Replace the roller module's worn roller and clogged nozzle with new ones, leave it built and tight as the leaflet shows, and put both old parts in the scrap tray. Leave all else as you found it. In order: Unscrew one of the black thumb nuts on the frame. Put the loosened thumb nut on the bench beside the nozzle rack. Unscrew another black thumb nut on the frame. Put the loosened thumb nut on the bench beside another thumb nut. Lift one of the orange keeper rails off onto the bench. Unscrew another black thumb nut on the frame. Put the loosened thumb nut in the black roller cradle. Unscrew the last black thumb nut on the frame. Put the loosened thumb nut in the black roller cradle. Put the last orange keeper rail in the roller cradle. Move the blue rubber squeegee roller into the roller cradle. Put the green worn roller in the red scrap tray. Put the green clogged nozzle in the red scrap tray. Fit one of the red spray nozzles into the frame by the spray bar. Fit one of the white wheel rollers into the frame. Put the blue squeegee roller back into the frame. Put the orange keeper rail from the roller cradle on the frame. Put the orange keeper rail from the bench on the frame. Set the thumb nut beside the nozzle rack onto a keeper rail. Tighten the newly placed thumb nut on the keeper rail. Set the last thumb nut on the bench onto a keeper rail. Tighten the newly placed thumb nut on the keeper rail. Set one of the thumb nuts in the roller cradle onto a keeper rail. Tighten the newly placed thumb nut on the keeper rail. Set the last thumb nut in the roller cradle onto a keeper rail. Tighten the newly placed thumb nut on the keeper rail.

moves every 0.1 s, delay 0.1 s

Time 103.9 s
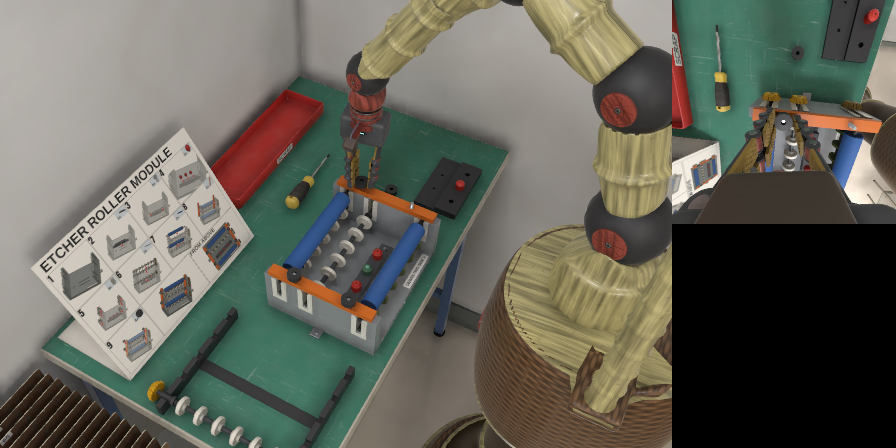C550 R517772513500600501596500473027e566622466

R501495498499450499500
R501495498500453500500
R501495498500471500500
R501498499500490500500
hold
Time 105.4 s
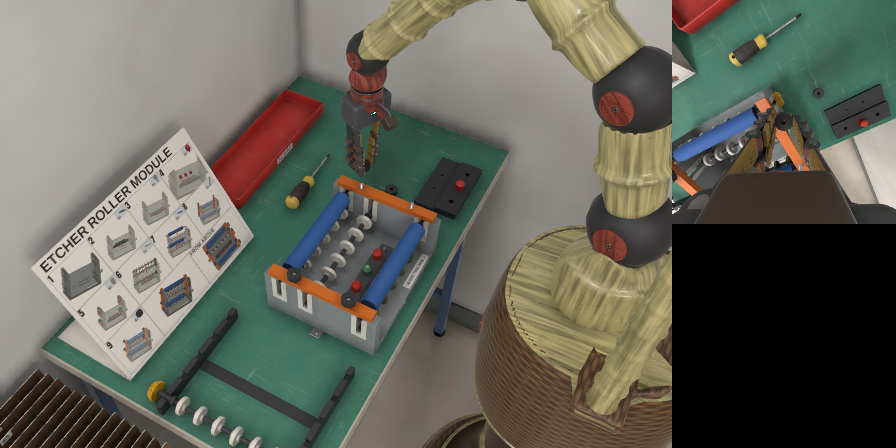C550 R518766523500600500582500557027e568622470

R505501531501495500500
R503510525501495501500
R501520520501496500500
R500525517501497500500
R499525516501497500500
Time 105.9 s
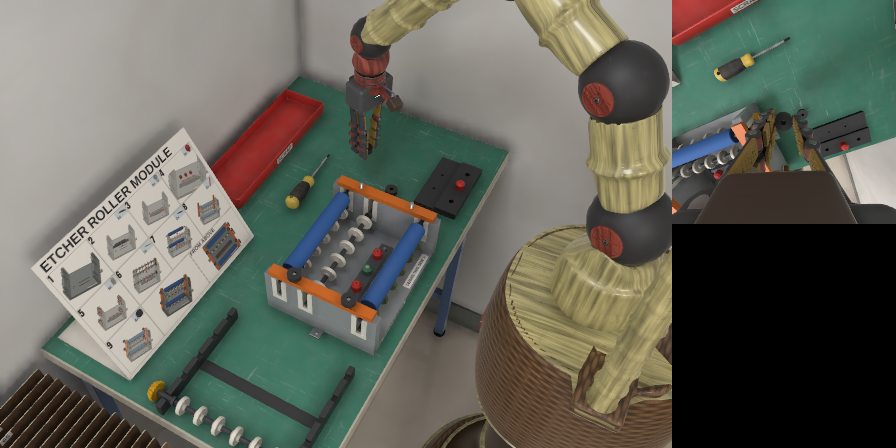C550 R519771539500600500576500565027e566629480

R500525516501497501500
R500526515501497501500
R500530508501497500500
R501535501501497500500
R501538497501497500500
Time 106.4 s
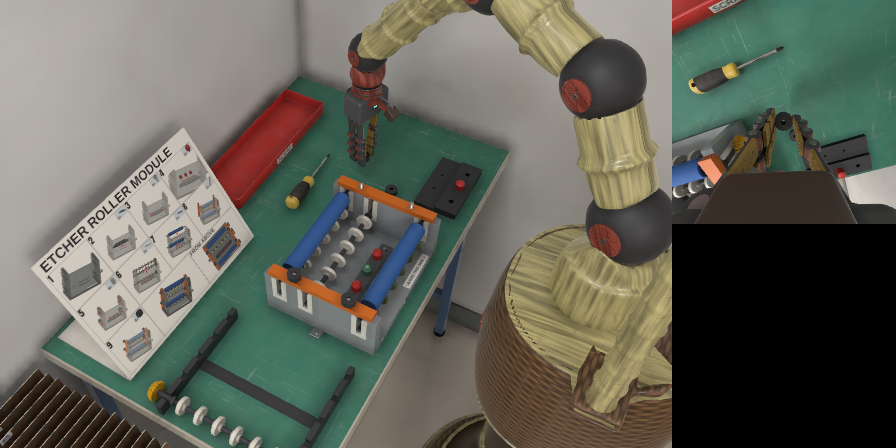C550 R519787548500600500573500569027e562642490

R501536498501497501500
R501524498
R501512499
R500506499
R500506498
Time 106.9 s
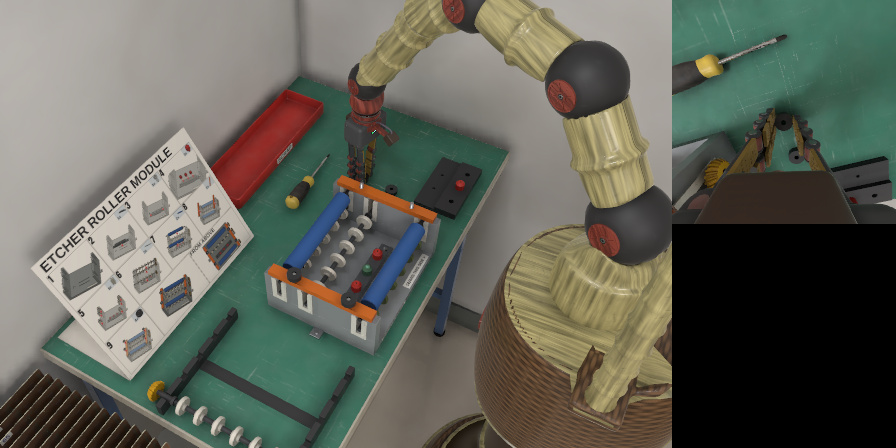C550 R519803547500600500570500572027e559652494

R500503498
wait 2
R500502498500500500515
hold
R500501498
hold
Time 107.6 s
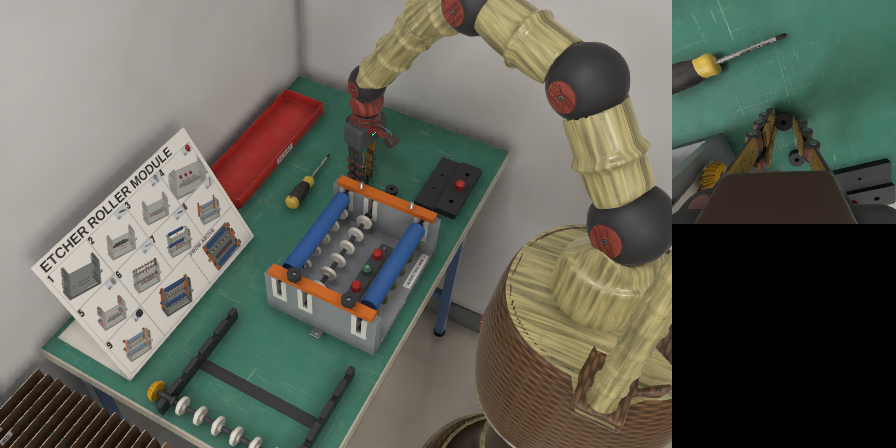C550 R519805547500600501570500572027e558654495

hold
hold
hold
hold
hold
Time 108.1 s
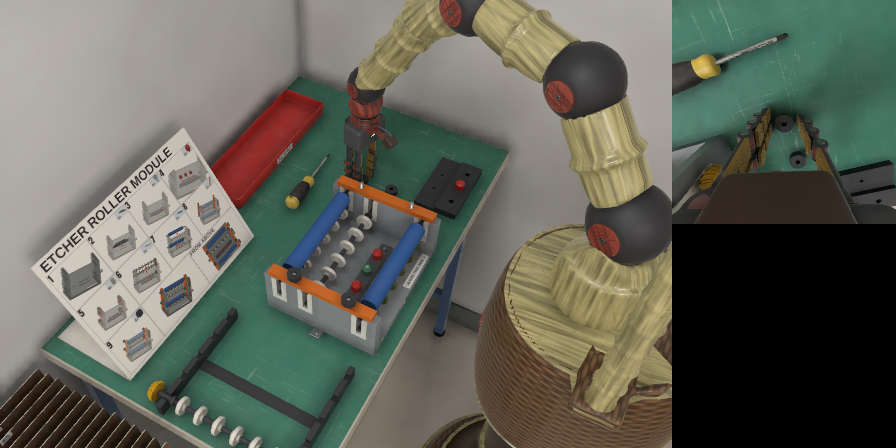C550 R519805547500600501570500572042e558654495

hold
hold
hold
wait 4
R500484499500498500500
R500470499500497500500
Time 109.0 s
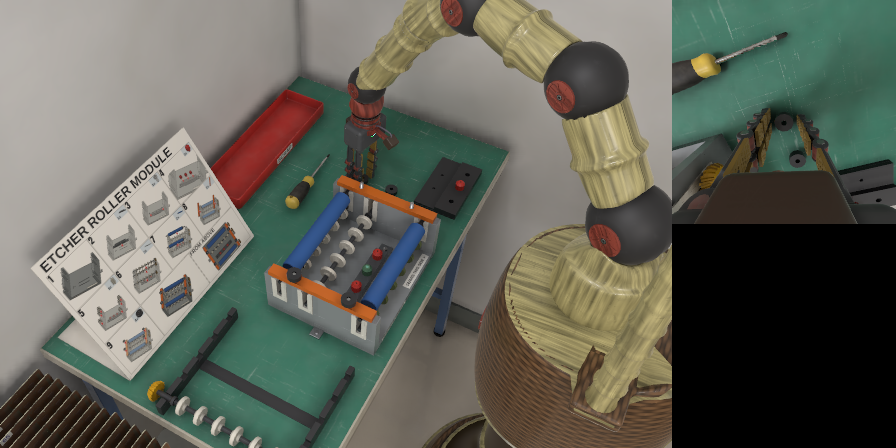C550 R519805547499600501570500572042e558654495

R500462499500496500500
R502464496500496500500
R503463491500496500500
R505463484500495500500
R507463480500495499500
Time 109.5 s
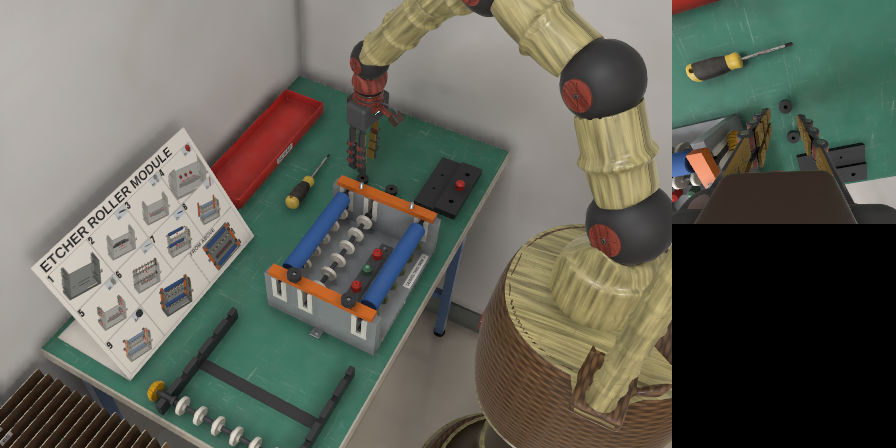C550 R520788546499600501565500576042e563641489

R508463479500495499500
R507463480499495500500
R507466478499495500500
R508479470499495499500
R509493460500495499500
